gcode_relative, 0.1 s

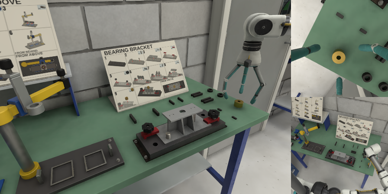R 520 -408 877, 0 1 -100, 100 0 0, 98, tips 0 -56 200, 48 28 199, -48 27 199. Base. Camera 142 244 1225, 80 -39 -46, -47 -88 -6

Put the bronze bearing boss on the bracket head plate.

G91 G1 X-0.1 Y-0.2 Z-0.4 A-0.2 B0.1 C0.0 S98.5
